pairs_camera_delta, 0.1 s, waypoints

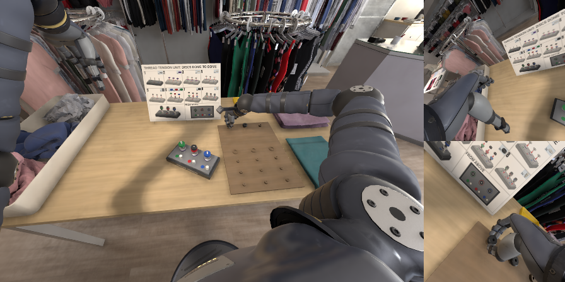R 95 -89 768, 0 67 74, -24 -72 65, 18, tips 15 31 123, 23 64 124, 6 65 125, -10 42 56, -22 42 51. L -305 -176 387, 0 67 74, 47 65 -59, 96, tips 15 12 123, 21 -106 124, 4 -106 125, -13 -107 122, -28 -104 102. Base. Camera 545, 0 -67 -74

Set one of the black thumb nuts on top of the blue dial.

R: position x=+0 y=-3 z=-3 rotation rx=+0.0 ry=+0.1 rz=+0.0 grip=-14 thumb thumb_x=+1 thumb_y=+10 thumb_z=-3 index index_x=-1 index_y=-5 index_z=-2 middle middle_x=+0 middle_y=-5 middle_z=-2 ring ring_x=+0 ring_y=+0 ring_z=+0 little little_x=+0 little_y=+0 little_z=+0 | L: position x=+0 y=-1 z=-1 | base forward=+1 left=+0 turn_left=+0.0
